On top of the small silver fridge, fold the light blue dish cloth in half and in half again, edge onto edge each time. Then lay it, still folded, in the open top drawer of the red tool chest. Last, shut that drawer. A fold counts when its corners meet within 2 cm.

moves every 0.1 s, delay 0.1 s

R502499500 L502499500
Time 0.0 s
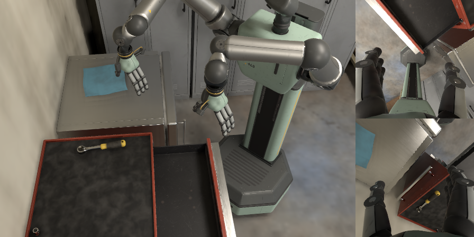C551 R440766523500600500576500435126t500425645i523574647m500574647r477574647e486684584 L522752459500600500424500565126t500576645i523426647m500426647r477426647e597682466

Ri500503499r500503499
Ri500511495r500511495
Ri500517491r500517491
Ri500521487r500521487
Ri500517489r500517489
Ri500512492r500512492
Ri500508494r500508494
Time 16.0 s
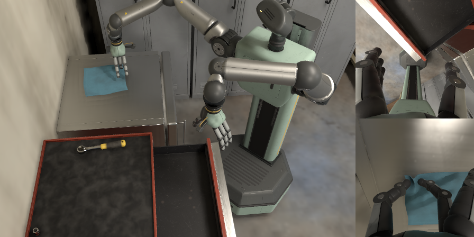C551 R412831621501600497523497403011t500484644i523603629m500513646r477603629e483734634 L522774459500600500424500565126t500576645i523426647m500426647r477426647e597705466

R503503496t500504500m500496500
Rt500503501m500495500
R502502499t500503501m500495500
Rt500503501
R502502500500500500500t500504501m500495500
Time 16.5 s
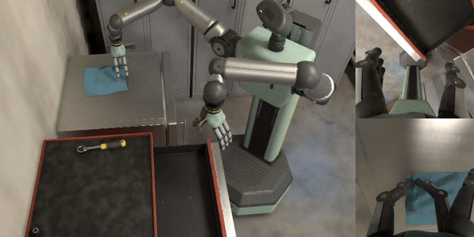C551 R412831620501600497523497403001t500488645i523603629m500507647r477603629e483734634 L522774459500600500424500565126t500576645i523426647m500426647r477426647e597705466

Rm500494500
Rt500499500
Rt500505498m500491496r500499501
Rt500512495i500497503m500483491r500495504
Rt500518492i500493506m500476486r500494505
R502503500i500492506r500494505
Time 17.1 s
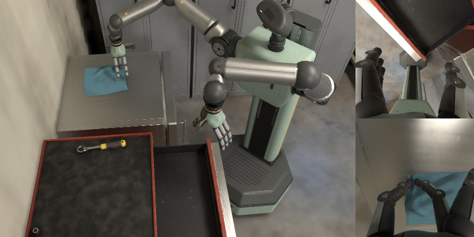C551 R412831620501600497523497403000t500489645i523602629m500505648r477601630e483733634 L522774459500600500424500565126t500576645i523426647m500426647r477426647e597705466

R503497496i500493506r500494505
R504485489i500494505r500494505
R506474481i500493504r500493505
R509470473r500493504
R510475466499500500500i500497502r500494504
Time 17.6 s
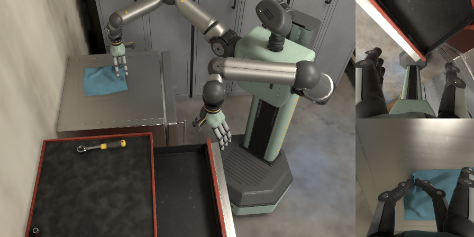C551 R413826616501600497523497403000t500489645i523592638m500505647r477592638e484730634 L521775459500600500424500565126t500576645i523426647m500426647r477426647e597705466

R510484462r500494504
R510494461r500493504
R510502461r500497502
R510509461
R510514463499500500500r500499500
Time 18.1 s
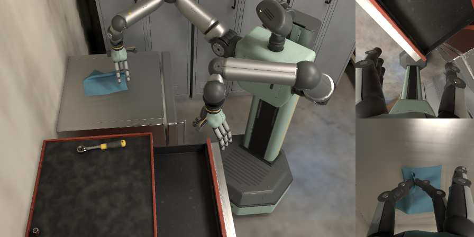C551 R418819596501600497523497403000t500489645i523586642m500505647r477583643e484727629 L522774459500600500424500565126t500576645i523426647m500426647r477426647e597705466

R509517470r500500499
R507519479
R504516489r500497501
R502507496499500500500r500495502
hold
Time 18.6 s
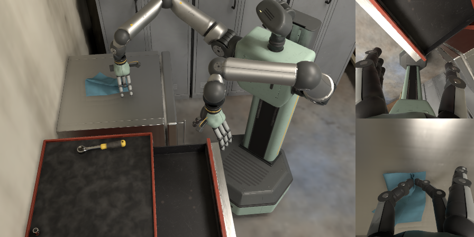C551 R421829581501600496523496403000t500489645i523586642m500505647r477583643e479731626 L522774459500600500424500565126t500576645i523426647m500426647r477426647e597705466

hold
hold
R501497501
R501495501
hold
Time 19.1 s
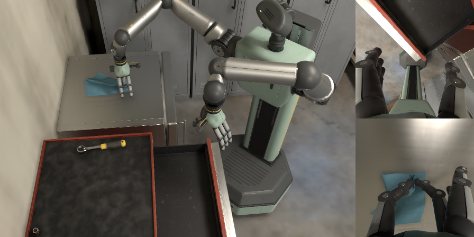C551 R422829581501600496523495403000t500489645i523587642m500505647r477578645e479731626 L522774459500600500424500565126t500576645i523426647m500426647r477426647e597705466

hold
hold
R500499506
R499499510
R500499507
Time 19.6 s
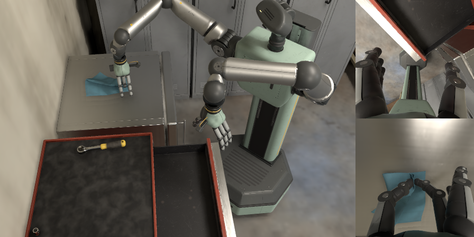C551 R421828583501600496523495403000t500489645i523587642m500505647r477578645e479731627 L522775459500600500424500565126t500576645i523426647m500426647r477426647e597705466

R501499503501500501500
hold
hold
R502498500i500503498
Rt500510495i500504497m500484491r500506497
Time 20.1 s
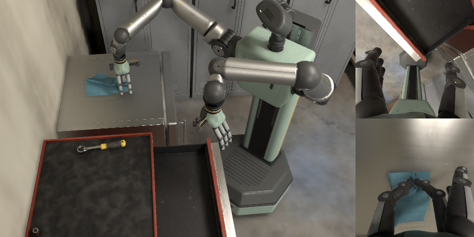C551 R421828584501600496523496403000t500489645i523587641m500505647r477578645e480731627 L522775459500600500424500565126t500576645i523426647m500426647r477426647e597705466

Rt500498498i500507495m500501497r500516491
Rt500490500i500512491m500513499r500520488
Rt500488500i500512491m500515499r500517489
Rt500489501m500515501r500512491
Rt500495500i500505496m500507500r500506495
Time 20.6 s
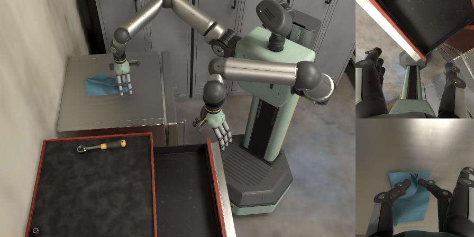C551 R421828584501600496523496403021t500480645i523597634m500518646r477600632e480731627 L522774459500600500424500565126t500576645i523426647m500426647r477426647e597705466

Ri500504497m500502500
Ri500504496m500499500
Ri500504496
R501497500t500502499i500503497m500497499
R500486500t500506499i500501499m500492498r500496504
R497475501500501500500t500507498i500497502m500491497r500494505
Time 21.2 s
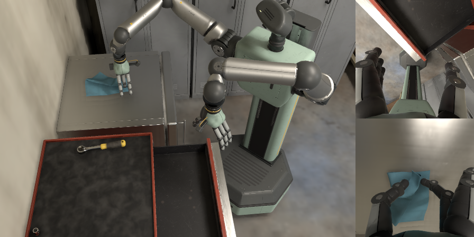C551 R421827584501600496523496403022t500479644i523598633m500519646r477602629e480731627 L522774459500600500424500565126t500576645i523426647m500426647r477426647e597705466

R485475508501503500500t500499501i500504496m500502501r500501499
R473483517502505500500i500508493
R465490522502506500500
R462495524502506501500i500507494
R462499524502505501500i500502498
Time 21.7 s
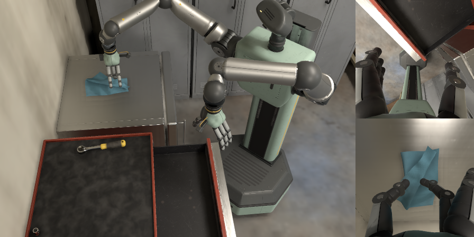C551 R407818591501600499515499401022t500480645i523602630m500519646r477602629e478726619 L522775459500600500424500565126t500576645i523426647m500426647r477426647e597705466

R463502523t500499500
R464504522
R467506521500501501500
R475509516
R485511510
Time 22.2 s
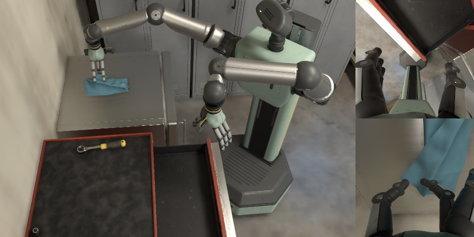C551 R386821603501600500511500401023t500479645i523603629m500519646r477603629e466739599 L522775459500600500424500565126t500576645i523426647m500426647r477426647e597705466

R494507506
hold
hold
hold
R502500500500499500500
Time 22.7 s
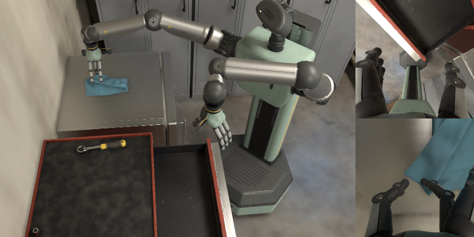C551 R384823605500600500511500401023t500479645i523603629m500519646r477603629e465742598 L522774459500600500424500565126t500576645i523426647m500426647r477426647e597705466

R503506501499497500500
R505511503497496500500
R505512503498497500500
R503510502
R502507500
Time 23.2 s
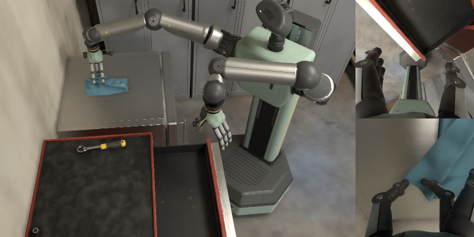C551 R385829606501600497516497401023t500479645i523603629m500519646r477603629e465743601 L522774459500600500424500565126t500576645i523426647m500426647r477426647e597705466

R502503499
R502501500
R502501501
R502502501
R503502500
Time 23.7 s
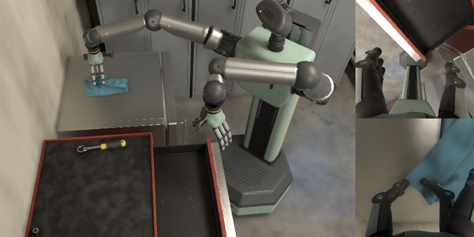C551 R385831606500600498516498401023t500479645i523603629m500519646r477603629e465744601 L522774459500600500424500565126t500576645i523426647m500426647r477426647e597705466

R503502500t500499500
hold
hold
R502502500499500499500t500503500m500497500
R503501498498499499500m500495500
R503502497
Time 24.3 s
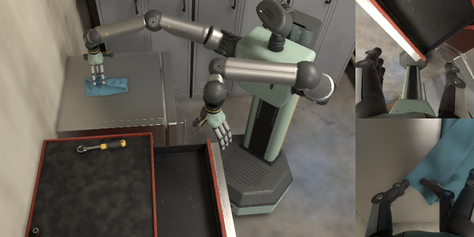C551 R385831606501600497516497401021t500480644i523603629m500518646r477603629e465745601 L522774459500600500424500565126t500576645i523426647m500426647r477426647e597705466

R503502497t500503501m500495500
R503502496t500503501m500495500
R503502496t500503501m500495500
R503502497t500503501m500495500
R503502497t500503501m500495500
